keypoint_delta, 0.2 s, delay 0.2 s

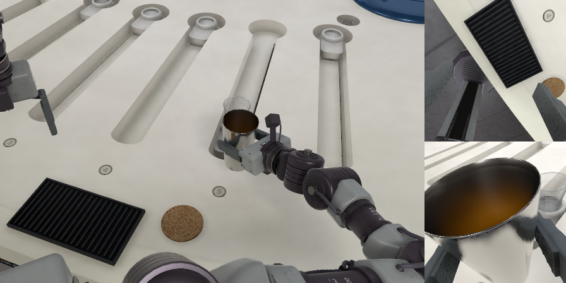R 69 665 675, -55 34 76, 81 0 58, 74. L -342 511 516, 0 100 0, 91 0 42, 104. Camera 797, 2 71 71, 100 -2 0

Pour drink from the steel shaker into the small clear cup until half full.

R480499529512500513500501497 L500500499500499500500500500
